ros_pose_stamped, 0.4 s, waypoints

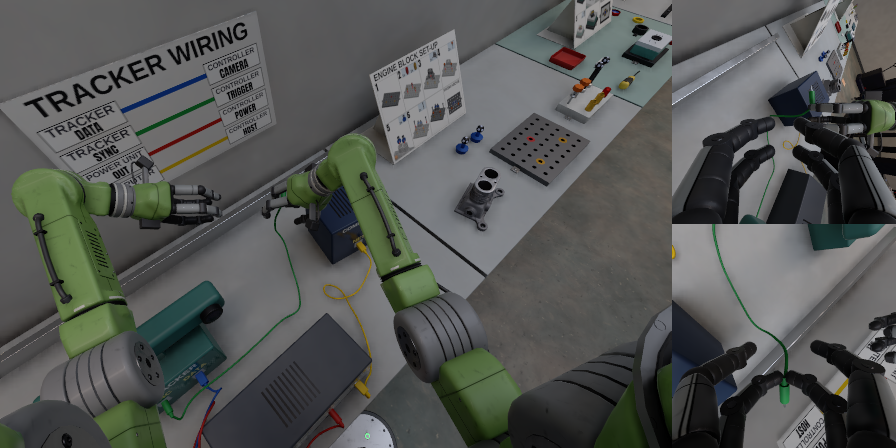R 575 62 1070, 22 57 -79, -8 82 56, 59, tips 18 -38 147, 18 38 147, -18 8 144, -18 -9 144. L 561 211 1117, 32 -71 -63, -23 -70 67, 20, tips 18 18 147, 18 -18 146, -18 -18 147, -18 18 147. Base. Head -6 55. Camera 115 -8 1666, 57 -6 -82, -11 -99 0
right_pose: {position: {x: 0.5747, y: 0.0625, z: 1.0698}, orientation: {x: -0.008, y: 0.947, z: 0.298, w: 0.119}}
right_gripper: {position: 0.0592}
right_thumb: {thumb_x: 0.0183, thumb_y: -0.0377, thumb_z: 0.1467}
right_index: {index_x: 0.0184, index_y: 0.0375, index_z: 0.1469}
right_middle: {middle_x: -0.0184, middle_y: 0.0084, middle_z: 0.1436}
right_ring: {ring_x: -0.0184, ring_y: -0.0088, ring_z: 0.1439}
left_pose: {position: {x: 0.5607, y: 0.2107, z: 1.1173}, orientation: {x: 0.902, y: -0.046, z: 0.194, w: 0.382}}
left_gripper: {position: 0.0197}
left_thumb: {thumb_x: 0.0184, thumb_y: 0.0179, thumb_z: 0.1470}
left_index: {index_x: 0.0184, index_y: -0.0179, index_z: 0.1461}
left_middle: {middle_x: -0.0184, middle_y: -0.0179, middle_z: 0.1466}
left_ring: {ring_x: -0.0184, ring_y: 0.0183, ring_z: 0.1468}
base: {forward: 0.0000, left: 0.0000, turn_left: 0.000}
head: {pan: -0.106, tilt: 0.958}

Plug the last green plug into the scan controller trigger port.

right_pose: {position: {x: 0.5702, y: 0.0635, z: 1.0727}, orientation: {x: -0.008, y: 0.947, z: 0.297, w: 0.121}}
right_gripper: {position: 0.0600}
right_thumb: {thumb_x: 0.0183, thumb_y: -0.0382, thumb_z: 0.1470}
right_index: {index_x: 0.0184, index_y: 0.0378, index_z: 0.1470}
right_middle: {middle_x: -0.0184, middle_y: -0.0070, middle_z: 0.1357}
right_ring: {ring_x: -0.0184, ring_y: 0.0075, ring_z: 0.1351}
left_pose: {position: {x: 0.5557, y: 0.2117, z: 1.1195}, orientation: {x: 0.902, y: -0.046, z: 0.196, w: 0.382}}
left_gripper: {position: 0.0198}
left_thumb: {thumb_x: 0.0184, thumb_y: 0.0178, thumb_z: 0.1470}
left_index: {index_x: 0.0184, index_y: -0.0180, index_z: 0.1461}
left_middle: {middle_x: -0.0184, middle_y: -0.0178, middle_z: 0.1467}
left_ring: {ring_x: -0.0184, ring_y: 0.0180, ring_z: 0.1467}
base: {forward: -0.0822, left: 0.0000, turn_left: 0.096}
head: {pan: -0.106, tilt: 0.957}
